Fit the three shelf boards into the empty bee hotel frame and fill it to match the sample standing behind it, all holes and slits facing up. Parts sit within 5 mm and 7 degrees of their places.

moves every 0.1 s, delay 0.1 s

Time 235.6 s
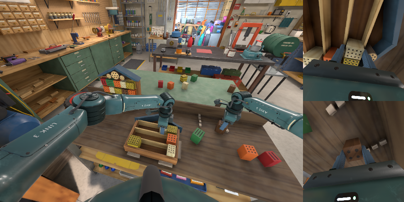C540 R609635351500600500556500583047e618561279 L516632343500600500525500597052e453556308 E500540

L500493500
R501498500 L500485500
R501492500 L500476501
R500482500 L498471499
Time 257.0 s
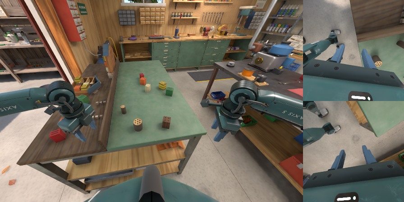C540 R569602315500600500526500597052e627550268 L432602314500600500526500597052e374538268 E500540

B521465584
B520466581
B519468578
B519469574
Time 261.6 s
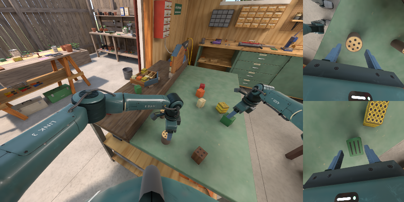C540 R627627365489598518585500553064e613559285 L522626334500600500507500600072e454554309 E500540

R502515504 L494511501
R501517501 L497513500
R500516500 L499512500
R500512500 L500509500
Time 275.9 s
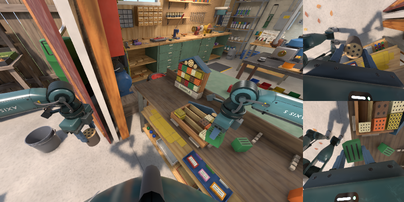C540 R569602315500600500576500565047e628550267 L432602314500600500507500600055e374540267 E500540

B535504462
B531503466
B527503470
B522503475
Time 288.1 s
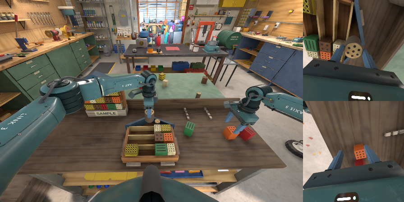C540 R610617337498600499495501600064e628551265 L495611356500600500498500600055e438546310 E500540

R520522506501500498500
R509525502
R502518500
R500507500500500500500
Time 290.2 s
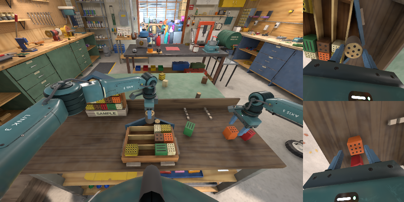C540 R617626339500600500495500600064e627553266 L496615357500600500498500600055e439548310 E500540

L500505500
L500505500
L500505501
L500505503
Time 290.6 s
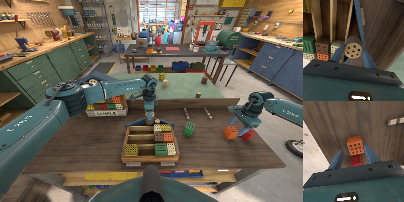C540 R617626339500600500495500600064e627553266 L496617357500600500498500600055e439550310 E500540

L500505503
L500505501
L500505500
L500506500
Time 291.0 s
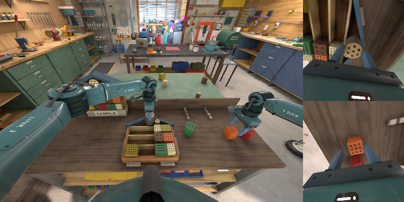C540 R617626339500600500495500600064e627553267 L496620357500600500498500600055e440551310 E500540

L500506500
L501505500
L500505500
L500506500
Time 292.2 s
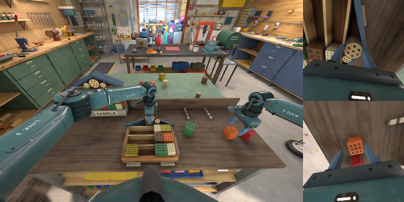C540 R617626339500600500495500600064e627553267 L496627357500600500498500600055e442555309 E500540

L500506501
L500506501
L500505500
L500503500500500500500
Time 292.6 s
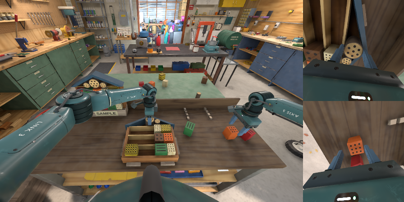C540 R617626339500600500495500600064e627554267 L496630357500600500498500600055e442556309 E500540

hold
hold
R501504504500499500500 L500501500500500501514
R503510506 L500501500500500501510
R502516505500499500500
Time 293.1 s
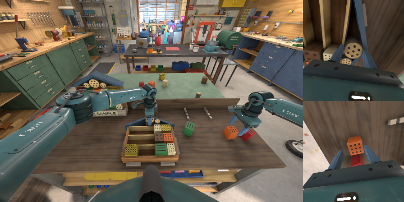C540 R618627340500600500494500600064e626554268 L496630357499600500498500600063e443556309 E500540

R501518502 L500499500
R500516501 L501493500
R501512500500500500460 L500485500
R501506500500500500460 L500477500
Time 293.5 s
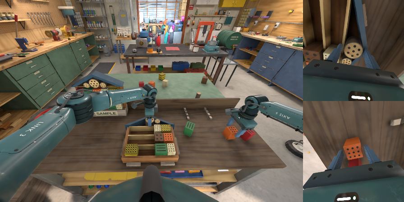C540 R618634341500600500494500600064e625557269 L496628357499600500498500600065e442555309 E500540

R499502500500500500460 L497473498
R499500500500500500460 L486474491
R500500500500500500490 L474478483
R500500500500500500490 L464483478
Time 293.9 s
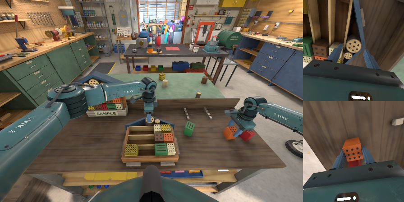C540 R618635341500600500494500600048e625557270 L492618355499600500498500600065e432549309 E500540

R500499500500500500490 L459488474
R500492500 L457490472
R499483500 L457491471
R500470500 L457490471
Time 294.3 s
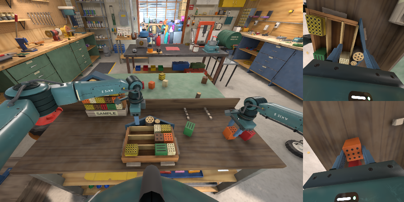C540 R618633340500600499494501600047e625556269 L476612344500600501498499600065e411545303 E500540

R500461500 L457490472e454490475
R500455500 L456490472e457489473
R497455500 L457491472
R486461500 L457491472
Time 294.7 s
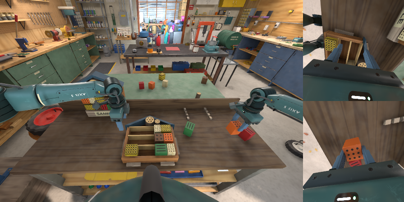C540 R618617340500600500494500600047e628551267 L458608332500600501498499600065e393541292 E500540

R473468501e500488502 L457489472
R459482500501500500500 L457490472
R450493500 L458491473
R445500500500501500500 L466492478
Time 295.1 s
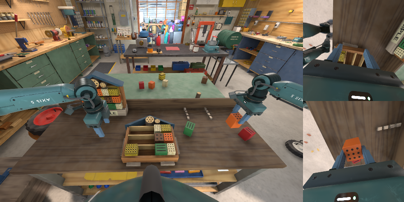C540 R605606341500600501494499600047e627548269 L441604320500600500498500600065e379540275 E500540

R446500501500501500500 L475494484
R445500501 L486497491
R446499500501500500500
R445499501
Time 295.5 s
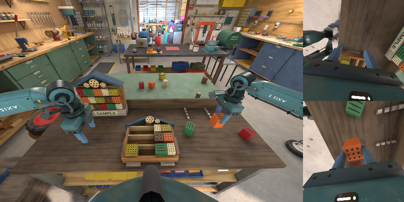C540 R582606341500600501495499600047e621551278 L432601314500600500498500600065e374539268 E500540

R445499501501501500500
R445499500
R446499500501500501500
R445500500501500501500
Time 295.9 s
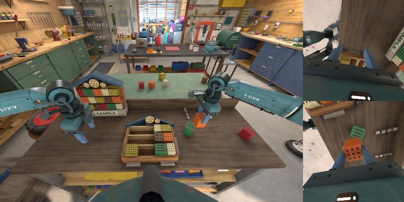C540 R559606341500600502496498600047e611553289 L432601314500600500498500600065e374539268 E500540

R446500501
R446499501
R446499500501501500500
R445499500
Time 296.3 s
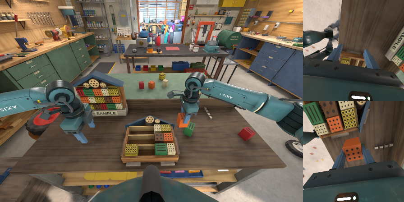C540 R536606341500600503496497600047e597555299 L432601314500600500498500600065e374539268 E500540

R445499500
R445499500501500500500
R446499500
R451501500501500501500
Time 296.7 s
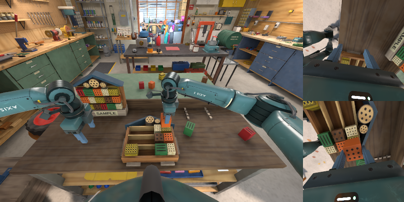C540 R513607340500600504497496600047e578556307 L432601314500600500498500600065e374539268 E500540

R456505500501501501500
R469514500
R481522500
R492526500
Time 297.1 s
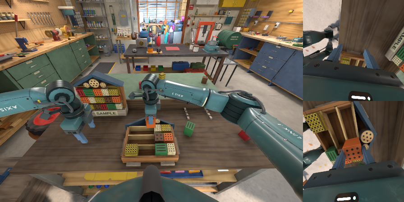C540 R497611340500600504498496600047e566558309 L432601314500600500498500600065e375539268 E500540

R498524501
R500515500
R500505500
hold
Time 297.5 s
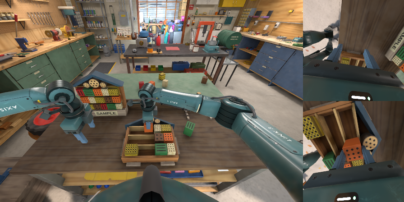C540 R496619340500600505498495600047e565561308 L432601314500600500498500600065e374539268 E500540

hold
R501500500
R502502499501500500500
R503504499501501501500
R503504499501501501500
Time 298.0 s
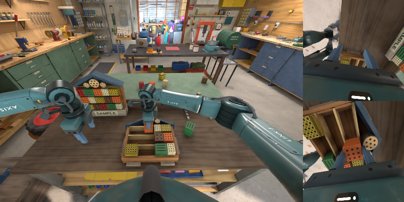C540 R496620340499600506498494600047e566562308 L432601314500600500498500600065e374539268 E500540

R503504499
R502505500
R501505499
R500503498
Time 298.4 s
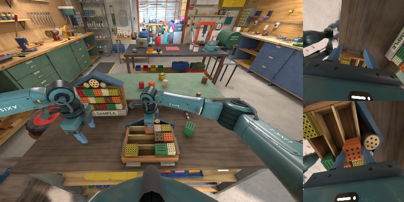C540 R497622340499600506499494600047e567563307 L432601314500600500498500600065e374539268 E500540

R500503498
R500504499
R501505500499501500500
R501505500
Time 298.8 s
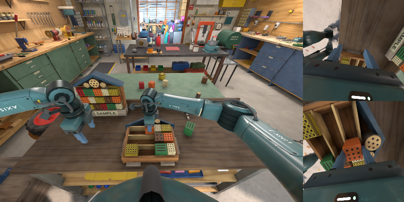C540 R497624340499600506499494600047e567564307 L432601314500600500498500600065e374539268 E500540

R500505500499500500500
R500505500
R501505500499500500500
R501505500499500500500
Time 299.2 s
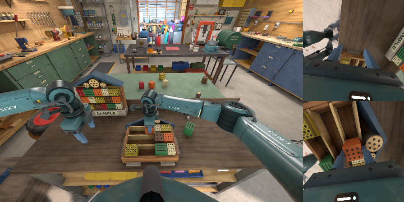C540 R498626340499600505499495600047e567565307 L432601314500600500498500600065e374539268 E500540

R501505500499500500500
R500505500
R500505500
R500505500499500500500
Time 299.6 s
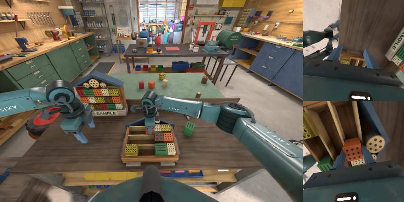C540 R498628340499600504499496600047e566566306 L432601314500600500498500600065e374539268 E500540

R500505501498500500500
R500505501497500500500
R500505501
R500505501499500500500
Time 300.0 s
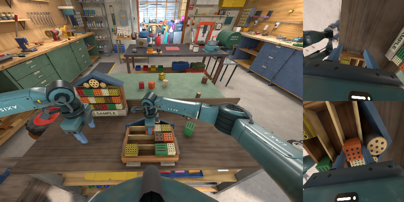C540 R498631340499600501499499600047e565567306 L432601314500600500498500600065e374539268 E500540

R500505500499500500500
R500504500
hold
hold
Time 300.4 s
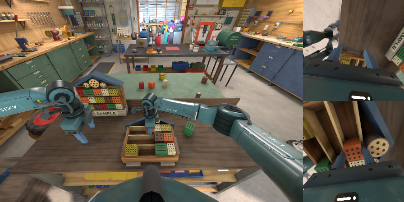C540 R498633341499600500499500600047e564567306 L432601314500600500498500600065e374539268 E500540

R500500500
hold
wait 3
R500501500500500500515
R500501499500500500505
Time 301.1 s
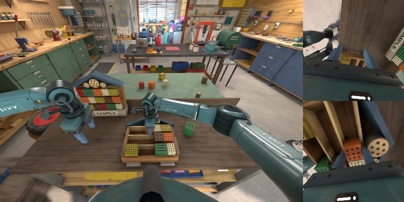C540 R498633340499600499499501600052e564567306 L432601314500600500498500600065e374539268 E500540

R500502499
hold
hold
hold
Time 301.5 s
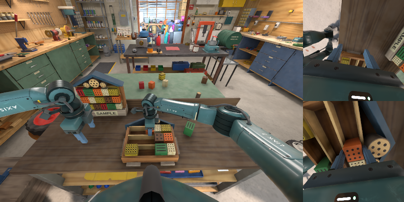C540 R498633340499600500499500600052e564568306 L432601314500600500498500600065e374539268 E500540

R500496500
R500490500
R500482500
R500474500
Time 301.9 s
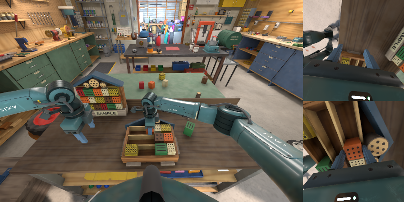C540 R498629340499600500499500600052e565566306 L432601314500600500498500600065e374539268 E500540

R504470499
R514469495
R527473490
R539480486
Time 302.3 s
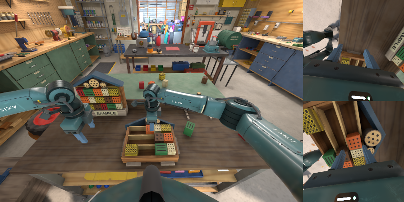C540 R504617338499600500499500600052e573561307 L432601314500600500498500600065e374539268 E500540

R546487484
R549490483
R549490482
R549490482
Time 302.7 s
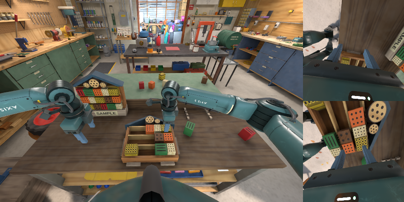C540 R523612331499600500499500600052e593558301 L432601314500600500498500600065e374539268 E500540

R548491482
R548491482
R548490482
R548490483500500499500
